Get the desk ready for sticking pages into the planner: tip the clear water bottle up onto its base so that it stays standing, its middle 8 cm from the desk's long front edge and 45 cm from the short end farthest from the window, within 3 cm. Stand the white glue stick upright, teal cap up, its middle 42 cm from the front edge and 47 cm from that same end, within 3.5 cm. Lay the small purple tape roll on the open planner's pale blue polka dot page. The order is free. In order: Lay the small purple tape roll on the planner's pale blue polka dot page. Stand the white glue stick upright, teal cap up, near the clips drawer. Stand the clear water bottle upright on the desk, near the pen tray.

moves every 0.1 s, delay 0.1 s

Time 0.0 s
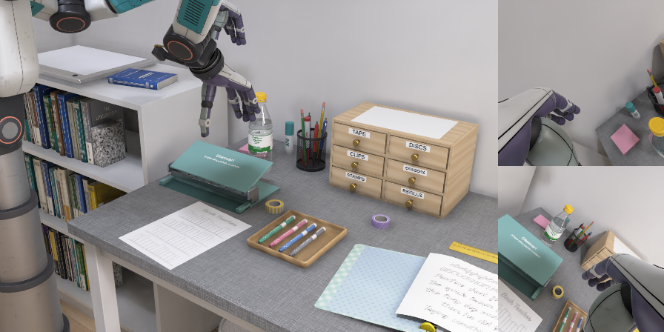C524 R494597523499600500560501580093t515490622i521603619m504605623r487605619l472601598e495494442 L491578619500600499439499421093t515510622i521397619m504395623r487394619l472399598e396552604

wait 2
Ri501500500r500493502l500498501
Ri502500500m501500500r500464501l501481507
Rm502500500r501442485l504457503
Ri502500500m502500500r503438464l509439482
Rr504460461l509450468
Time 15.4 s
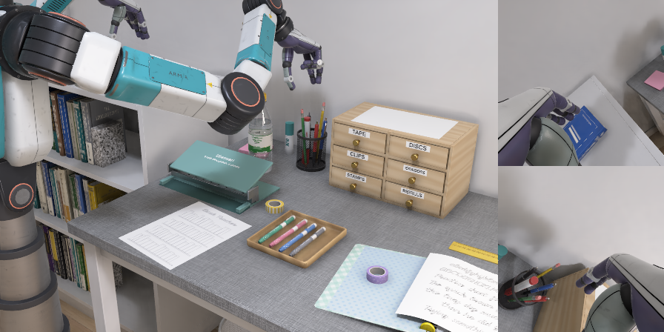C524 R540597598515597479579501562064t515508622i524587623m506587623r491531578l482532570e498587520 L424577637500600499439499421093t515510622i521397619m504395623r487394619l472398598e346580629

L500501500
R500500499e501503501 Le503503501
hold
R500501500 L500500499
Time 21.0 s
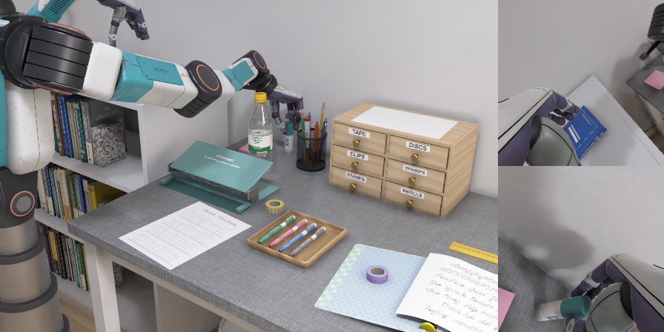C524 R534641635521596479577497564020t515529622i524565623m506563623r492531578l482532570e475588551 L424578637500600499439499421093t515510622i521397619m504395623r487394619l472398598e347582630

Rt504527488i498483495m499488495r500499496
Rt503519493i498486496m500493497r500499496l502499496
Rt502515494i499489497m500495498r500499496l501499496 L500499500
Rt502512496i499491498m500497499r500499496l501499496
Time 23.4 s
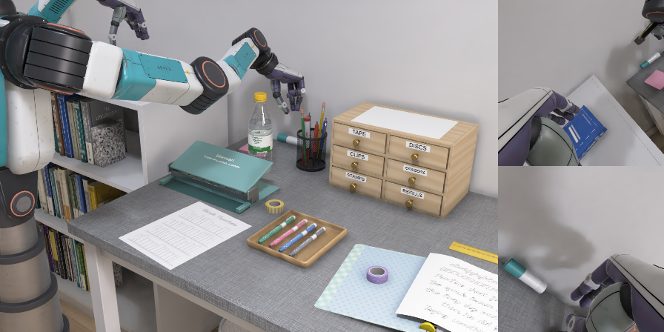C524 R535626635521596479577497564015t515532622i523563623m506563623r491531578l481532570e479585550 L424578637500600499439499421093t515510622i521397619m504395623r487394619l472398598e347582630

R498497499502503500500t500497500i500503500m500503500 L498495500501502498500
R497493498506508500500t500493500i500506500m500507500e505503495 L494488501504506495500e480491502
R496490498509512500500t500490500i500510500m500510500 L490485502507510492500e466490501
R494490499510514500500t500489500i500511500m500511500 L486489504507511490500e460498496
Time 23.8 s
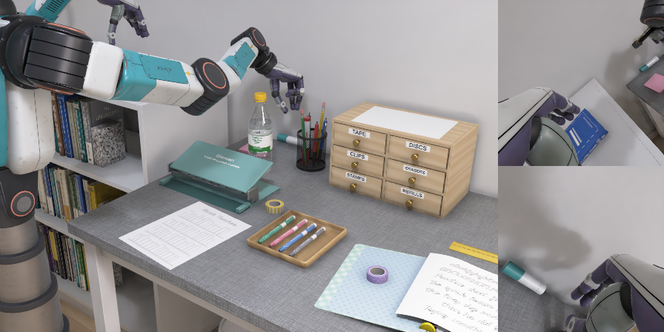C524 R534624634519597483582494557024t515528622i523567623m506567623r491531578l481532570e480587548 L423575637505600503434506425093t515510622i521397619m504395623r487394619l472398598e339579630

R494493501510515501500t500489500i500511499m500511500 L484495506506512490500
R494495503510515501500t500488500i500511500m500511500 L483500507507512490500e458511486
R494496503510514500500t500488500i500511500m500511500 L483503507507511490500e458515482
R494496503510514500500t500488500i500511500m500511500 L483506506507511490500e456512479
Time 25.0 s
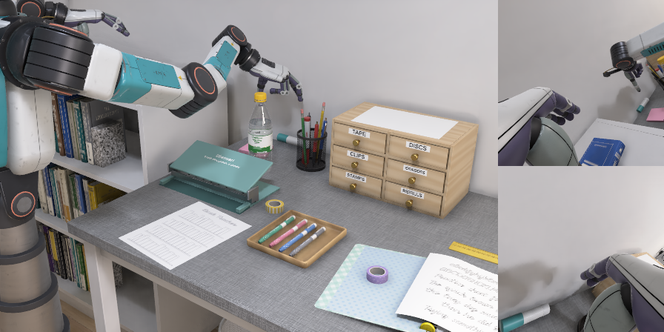C524 R527621640518597519598484489093t515491622i524603619m506605623r491531578l481532570e471589554 L408583645546587519420550467093t515510622i521397619m504395623r487394619l472398598e294586608

R494504504510514500500i500501500e493493508
R494506503509515500500e495489507
R496506503510515500500e494491508
R497509502510514501500e493493508
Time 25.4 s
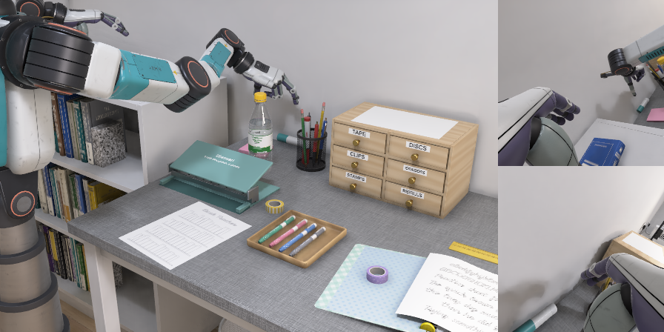C524 R525623642523593528593487465093t515490622i524604619m506605623r491531578l481532570e468585558 L407583645546587519420550467093t515510622i521397619m504395623r487394619l472398598e294586607

R499508501508511501500e493492507
R500504500504506500500e496495504
Re499499501
hold
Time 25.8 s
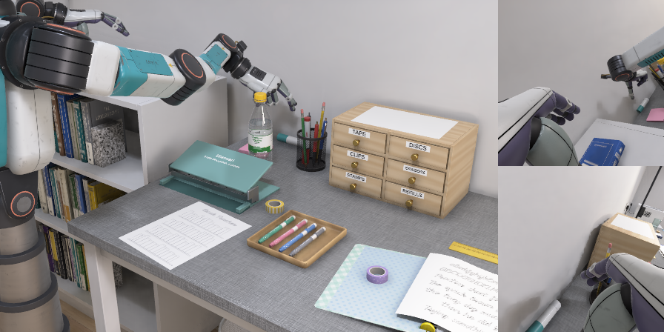C524 R524626642527590534587492452093t515490622i524604619m506605623r491531578l481532570e466583560 L408583645546587519420550467093t515510622i521397619m504395623r487394619l472398598e294586607

hold
L499499499
hold
R499499500e502497499
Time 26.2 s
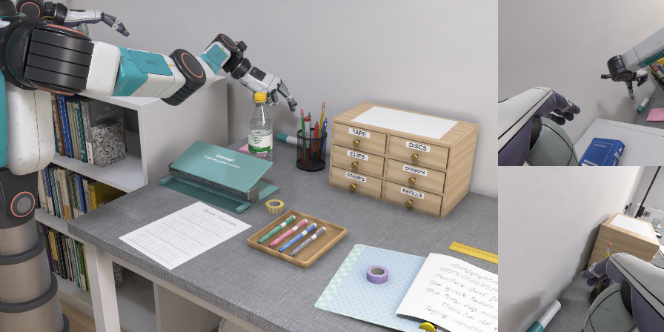C524 R525626642527590534587492452093t515490622i524604619m506605623r491531578l481532570e466583560 L407583645546587519420550467093t515510622i521397619m504395623r487394619l472398598e294586607

Re505494499
Re507493499
Re506493499
Re506492499
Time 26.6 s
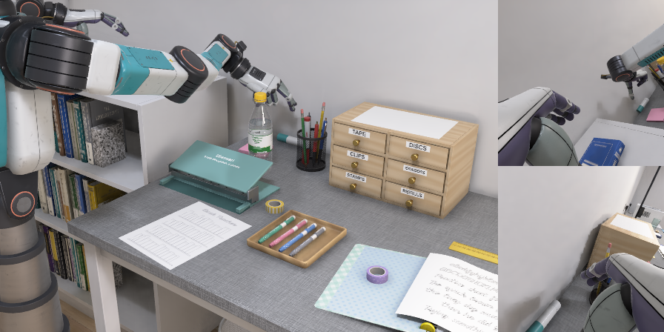C524 R524626642527590534587491452093t515490622i524604619m506605623r491531578l481532570e468581559 L407583645546587519420550467093t515510622i521397619m504395623r487394619l472398598e294586607

hold
Re505492500
R500499500
L500500500
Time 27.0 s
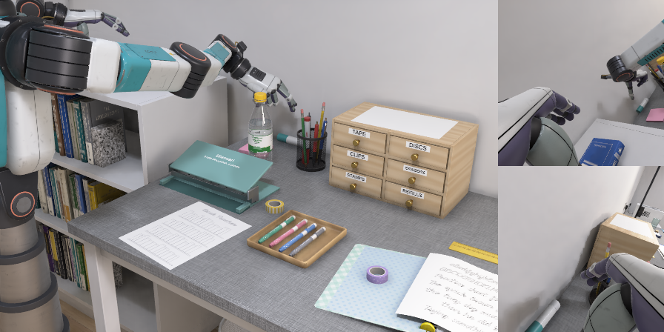C524 R525626642528590534587491452093t515490622i524604619m506605623r491531578l481532570e470578559 L408583645546587518420550467093t515510622i521397619m504395623r487394619l472398598e294586607

L500500500
R499499500
hold
hold
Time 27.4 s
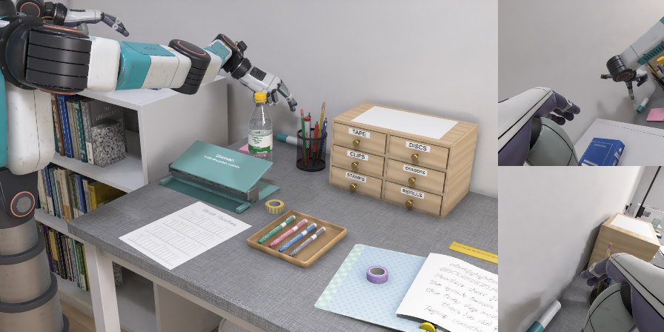C524 R524626642527590534587492452093t515490622i524604619m506605623r491531578l481532570e470577559 L408583645546587519420550467093t515510622i521397619m504395623r487394619l472398598e294586607

L500499500
R501499498
Re508501497 Le501502502
R500499500e509504497 L500499499e501504504
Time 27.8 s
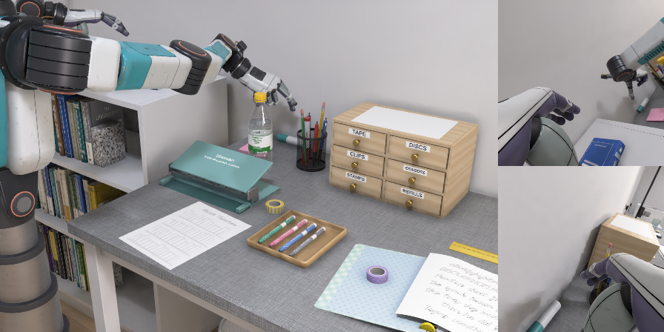C524 R525626642527590534587492452093t515490622i524604619m506605623r491531578l481532570e471578559 L407583645546587519420550467093t515510622i521397619m504395623r487394619l472398598e294586608

Re509507498 Le502505505
R500498500e509509497 Le502506505
Re510510497 L500498499e502506506
Re511511498 Le502507507
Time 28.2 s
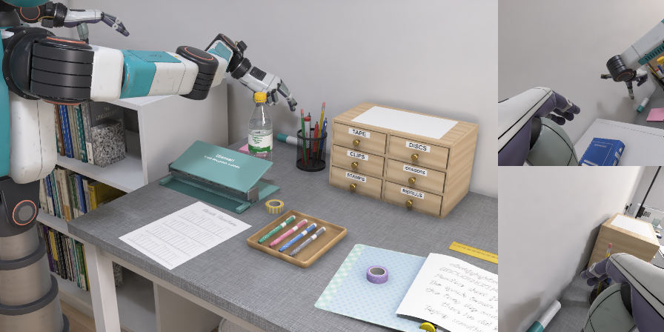C524 R525626642527590534587492452093t515490622i524604619m506605623r491531578l481532570e474581558 L408583645546587519420550467093t515510622i521397619m504395623r487394619l472398598e294588609

Re511513498 Le503509507
Re511514498 Le504510508
Re511514499 Le504510508
Re511514499 Le504510508
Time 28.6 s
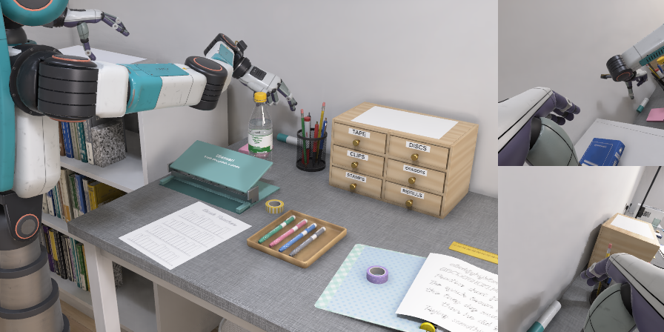C524 R525626642527590534587492452093t515490622i524604619m506605623r491531578l481532570e479586557 L408583645546587519420550467093t515510622i521397619m504395623r487394619l472398598e296592612

R499498500e510513500 Le505511508
Re509514500 Le506512509
Re509514501 Le506512509
Re508513501 Le506512509
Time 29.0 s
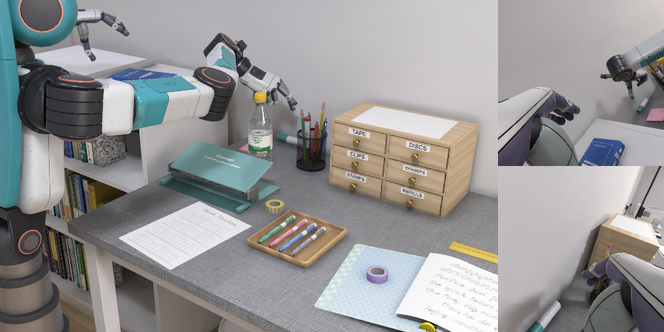C524 R525625642527590534587492452093t515490622i524604619m506605623r491531578l481532570e485594557 L408583645546587519420550467093t515510622i521397619m504395623r487394619l472398598e298598617

R500500500e507511501 Le507512508
Re507510501 L499499499e507511508
Re506510501 Le507510507
R501501500e505509501 Le507510507
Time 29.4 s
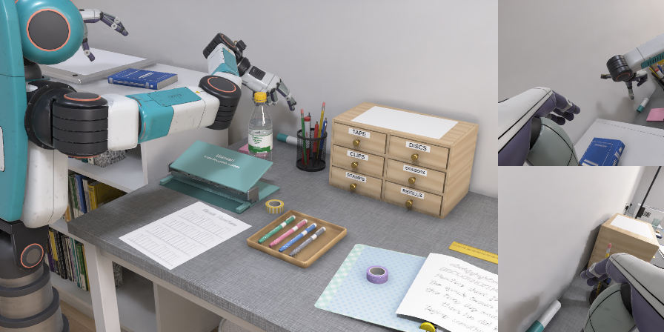C524 R524626642527590534587492452093t515490622i524604619m506605623r491531578l481532570e487598558 L407583645546587519420550467093t515510622i521397619m504395623r487394619l472398598e300602620

Re504506501 Le508509505
hold
R500500500e502504500 L500501500e502504502
hold
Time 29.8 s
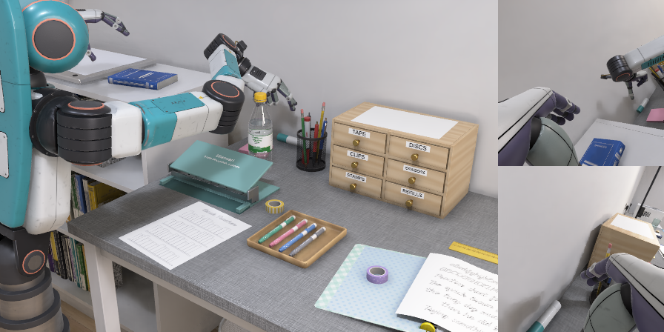C524 R525625642527590534587492452093t515490622i524604619m506605623r491531578l481532570e489600558 L408583645546587519420550467093t515510622i521397619m504395623r487394619l472398598e303605622

L499501500
hold
hold
hold
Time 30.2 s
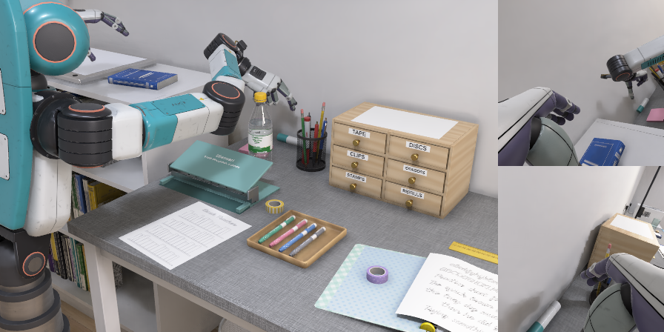C524 R525626642527590534587492452093t515490622i524604619m506605623r491531578l481532570e489601558 L407583645546587519420550467093t515510622i521397619m504395623r487394619l472398598e303606623

Rt500498500i498506498m498497500
Rt500496499i499511495m498486501
Rt500497499i499511495m498480501
Rm498486502
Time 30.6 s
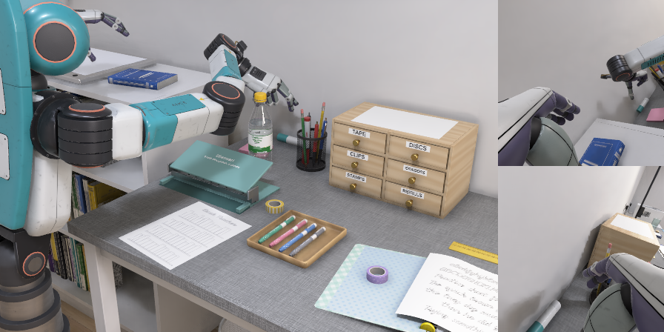C524 R525626642527590534587492452093t515488622i522611616m504597624r491531578l481532570e489601558 L408583645546587519420550467093t515510622i521397619m504395623r487394619l472398598e303606623

Ri500503498m499481498
Rm500481497
Rm501481497
Rm501482494
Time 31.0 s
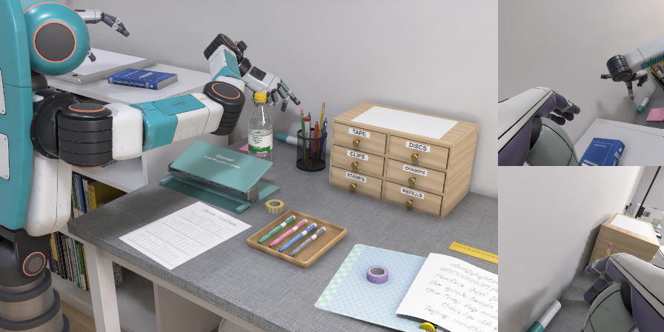C524 R525626642527590534587492452092t515487621i522616613m503573623r491531578l481532570e489601558 L408583645546587519420550467093t515510622i521397619m504395623r487394619l472398598e303606623

Rm501483493
Rm501483492
Rm501484491
Rm500485489
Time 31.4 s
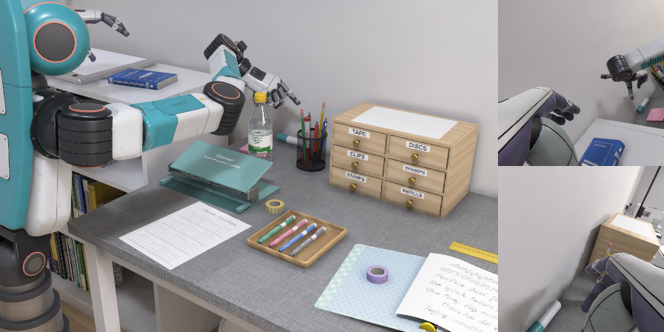C524 R525626642527590534587492452080t515487621i522616613m505550613r491531578l481532570e489601559 L408583645546587519420550467093t515510622i521397619m504395623r487394619l472398598e303606623

Rm500486488
Rm500487487
R500500500m501489487
R500500501m501492488
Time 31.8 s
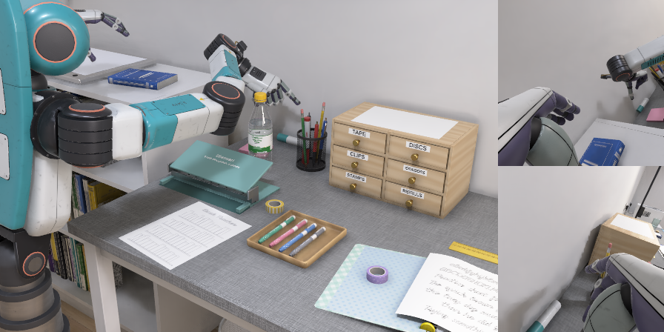C524 R525626642527590534587492452073t515487621i522616613m505535600r491531578l481532570e489601559 L408583645546587519420550467093t515510622i521397619m504395623r487394619l472398598e303606623

Rm500496491 L500499499
Rm500498493
Rm500500494
Rm500500494
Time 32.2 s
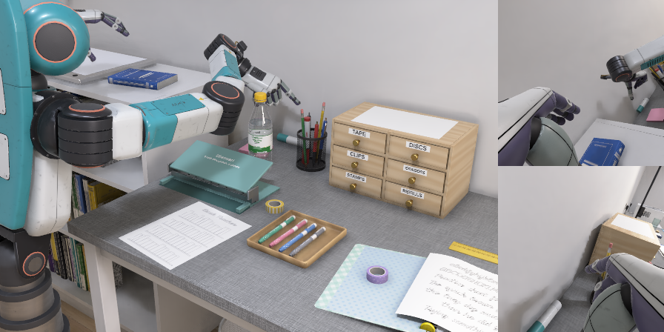C524 R525626643527590534587492452070t515487621i522616613m505529588r491531578l481532570e489601559 L408583645546587519420550467093t515510622i521397619m504395623r487394619l472398598e303606623

R502502500503501500500
R505506501508505499500
R508515502511507499500
R509525503511507499500
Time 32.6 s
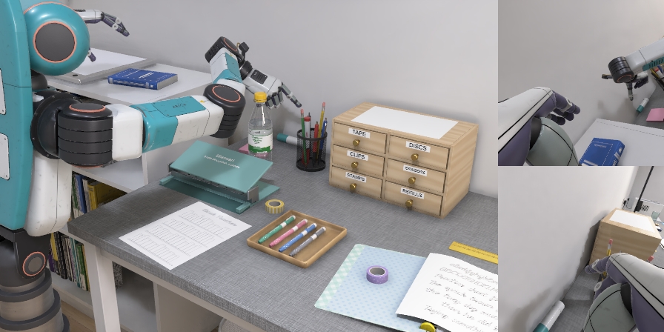C524 R527629644530586541584496446070t515487621i522616613m505529584r491531578l481532570e489604558 L408583645546587519420550467093t515510622i521397619m504395623r487394619l472398598e303606623

R510532503510507499500
R510533505510506499500
R509530505509505499500
R508525504508505499500
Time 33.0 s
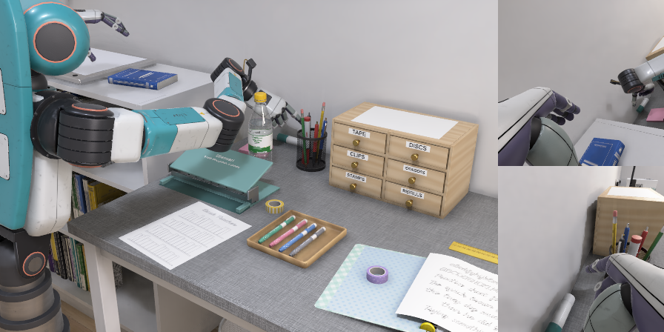C524 R531643646535579550579504438070t515487621i522616613m505529584r491531578l481532570e487613558 L408583645546587519420550467093t515510622i521397619m504395623r487394619l472398598e303606623

R505516503506504499500
R502506501
hold
hold
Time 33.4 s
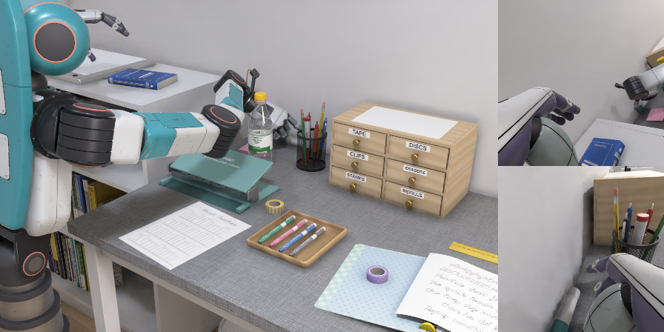C524 R533647647538576553577506436070t515487621i522616613m505529584r491531578l481532570e486615558 L408583645546587519420550467093t515510622i521397619m504395623r487394619l472398598e303606623

hold
R502506503
R505514506
R506518507
R506517507
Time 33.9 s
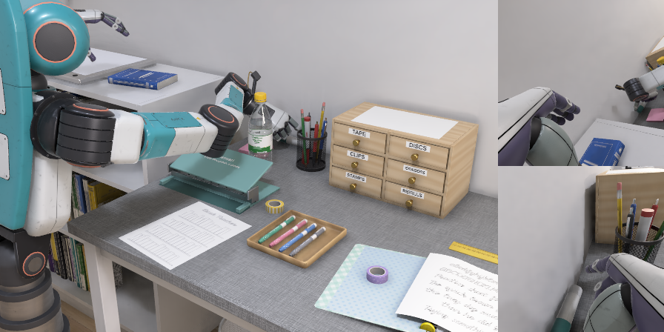C524 R534652649538576552577506436070t515487621i522616613m505529584r491531578l481532571e482615561 L408583645546587519420550467093t515510622i521397619m504395623r487394619l472398598e303606623

R504514506500499500500
R503510504
R502506502
R500501502
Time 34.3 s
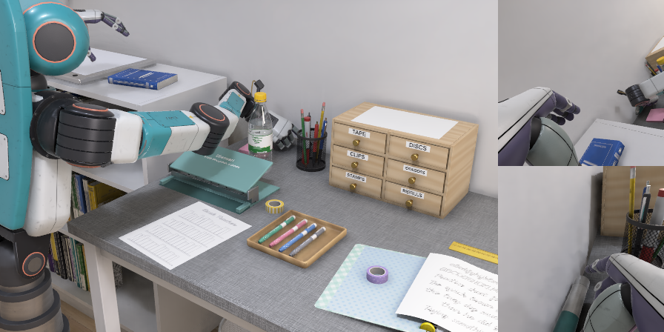C524 R536658651537577552577506436070t515487621i522616613m505529584r491531578l481532571e478615564 L408583645546587519420550467093t515510622i521397619m504395623r487394619l472398598e303606623

R499499501
hold
Rt500502501i499493504
Rt502513501i499488506
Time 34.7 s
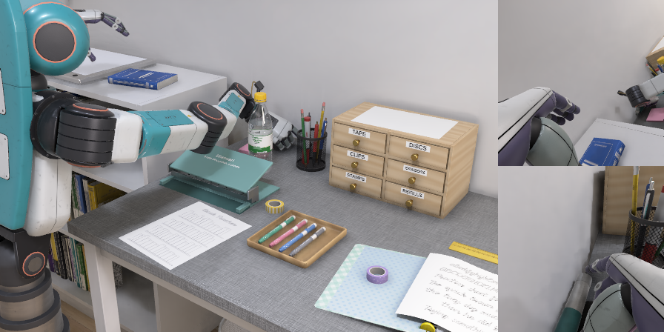C524 R536658651537576553577506437070t515487621i522616613m505529584r491531578l481532571e477615564 L407583645546587519420550467093t515510622i521397619m504395623r487394619l472398598e303606623

R501499498i499487506
Ri499490504
Rt501508500i499489504
R500500500t501511499i499487504
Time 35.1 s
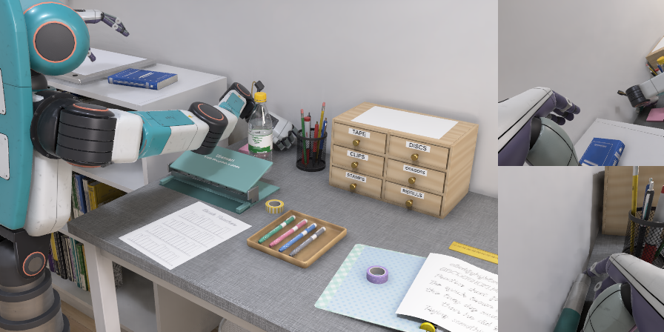C524 R536658651537576553577506437057t516496622i522607618m505529584r491531578l481532571e478615564 L408583645546587519420550467093t515510622i521397619m504395623r487394619l472398598e303606623

Rt501513499
hold
Rt500511499i499487504
hold
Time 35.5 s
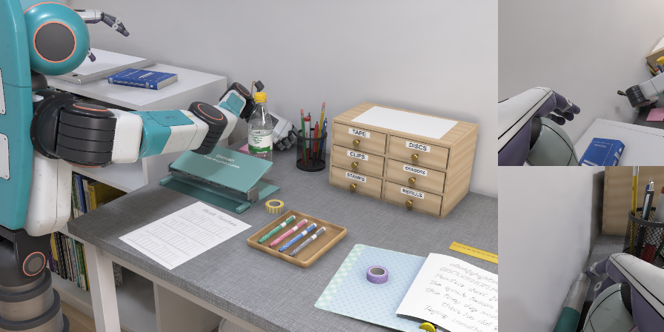C524 R536658651537576553577506437055t517498622i522607618m505529584r491531578l481532571e478615564 L408583645546587519420550467093t515510622i521397619m504395623r487394619l472398598e303606623

hold
R498494497
R496487495e513498491
R495481493t500510499e516496489
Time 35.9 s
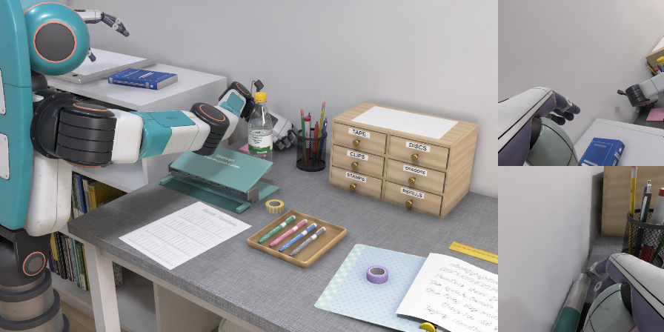C524 R535655650537576553577506437055t517498622i522607618m505529584r491531578l481532571e480615562 L408583645546587518420550467093t515510622i521397619m504395623r487394619l472398598e303606623

R493477491e516496488
R493476490e516496489
R495476491
R497485495
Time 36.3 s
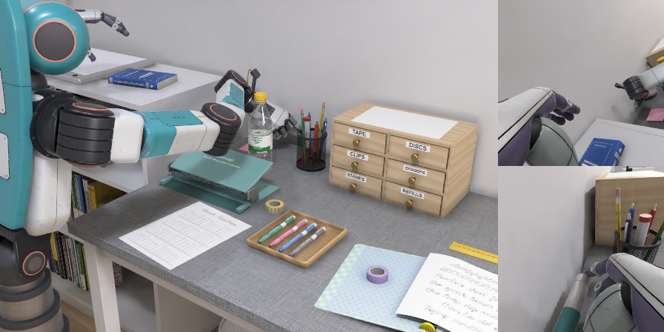C524 R533646647537576553577506437055t517498622i521607618m505529584r491531578l481532571e486614558 L408583645546587519420550467093t515510622i521397619m504395623r487394619l472398598e303605623

hold
R499499500
L499499499
R500499500
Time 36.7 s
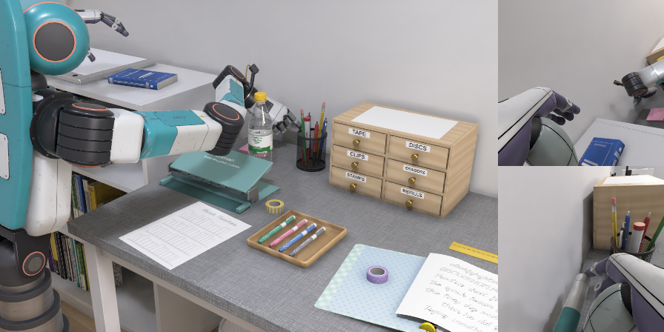C524 R532644646537576553577506437055t517498621i521607618m505529584r491531578l481532571e488613557 L407583645546587519420550467093t515510622i521397619m504395623r487394619l472398598e303606622

R501500500t499510499
hold
R500499499
R499492499t500510499
